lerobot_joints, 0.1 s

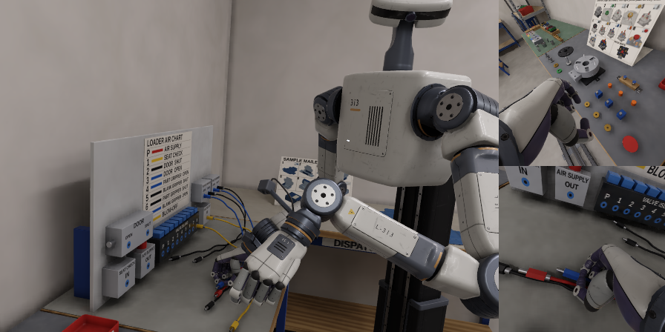R joints -24 23 -14 103 -23 -48 97, 374 -293 -4, 28 23 -93, 63 -78 0, 0, tips 19 38 104, 20 46 105, 6 43 70, -10 40 61, -21 40 55. L joints 14 32 -28 120 6 -84 79, 523 198 228, 20 -29 -93, -82 -57 0, 18, tips 17 -24 106, 17 -70 107, 6 -44 74, -10 -40 66, -22 -39 60. Torso joints 937. Base. Camera 804 788 574, -41 -90 -16, -91 41 7
{"right_j1.pos": -24.5, "right_j2.pos": 23.3, "right_j3.pos": -13.8, "right_j4.pos": 102.9, "right_j5.pos": -23.4, "right_j6.pos": -47.5, "right_j7.pos": 96.5, "right_grip.pos": 0, "right_thumb_x.pos": 19.3, "right_thumb_y.pos": 37.5, "right_thumb_z.pos": 104.1, "right_index_x.pos": 20.3, "right_index_y.pos": 45.8, "right_index_z.pos": 105.2, "right_middle_x.pos": 6.4, "right_middle_y.pos": 43.5, "right_middle_z.pos": 69.5, "right_ring_x.pos": -9.8, "right_ring_y.pos": 40.3, "right_ring_z.pos": 61.3, "right_little_x.pos": -20.8, "right_little_y.pos": 39.9, "right_little_z.pos": 55.4, "left_j1.pos": 13.8, "left_j2.pos": 32.1, "left_j3.pos": -28.3, "left_j4.pos": 120.1, "left_j5.pos": 6.5, "left_j6.pos": -84.3, "left_j7.pos": 78.7, "left_grip.pos": 19, "left_thumb_x.pos": 17.2, "left_thumb_y.pos": -23.5, "left_thumb_z.pos": 106.4, "left_index_x.pos": 17.2, "left_index_y.pos": -70.1, "left_index_z.pos": 107.1, "left_middle_x.pos": 6.4, "left_middle_y.pos": -43.8, "left_middle_z.pos": 73.9, "left_ring_x.pos": -10.2, "left_ring_y.pos": -40.3, "left_ring_z.pos": 65.8, "left_little_x.pos": -21.8, "left_little_y.pos": -38.7, "left_little_z.pos": 59.9, "t1.pos": 937.3, "forward.pos": 0.0, "left.pos": 0.0, "turn_left.pos": 0.0}

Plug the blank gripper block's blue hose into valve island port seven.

{"right_j1.pos": -24.9, "right_j2.pos": 23.6, "right_j3.pos": -13.5, "right_j4.pos": 104.3, "right_j5.pos": -22.9, "right_j6.pos": -48.5, "right_j7.pos": 96.1, "right_grip.pos": 0, "right_thumb_x.pos": 21.3, "right_thumb_y.pos": 59.4, "right_thumb_z.pos": 90.0, "right_index_x.pos": 25.4, "right_index_y.pos": 27.5, "right_index_z.pos": 88.8, "right_middle_x.pos": 6.4, "right_middle_y.pos": 43.5, "right_middle_z.pos": 66.5, "right_ring_x.pos": -9.8, "right_ring_y.pos": 40.3, "right_ring_z.pos": 59.3, "right_little_x.pos": -20.9, "right_little_y.pos": 39.8, "right_little_z.pos": 53.4, "left_j1.pos": 13.8, "left_j2.pos": 32.1, "left_j3.pos": -28.3, "left_j4.pos": 120.1, "left_j5.pos": 6.5, "left_j6.pos": -84.3, "left_j7.pos": 78.7, "left_grip.pos": 19, "left_thumb_x.pos": 17.2, "left_thumb_y.pos": -22.6, "left_thumb_z.pos": 106.4, "left_index_x.pos": 17.2, "left_index_y.pos": -70.0, "left_index_z.pos": 107.2, "left_middle_x.pos": 6.2, "left_middle_y.pos": -43.9, "left_middle_z.pos": 73.5, "left_ring_x.pos": -10.2, "left_ring_y.pos": -40.5, "left_ring_z.pos": 65.4, "left_little_x.pos": -21.5, "left_little_y.pos": -38.7, "left_little_z.pos": 59.8, "t1.pos": 937.2, "forward.pos": 0.0, "left.pos": 0.0, "turn_left.pos": 0.0}
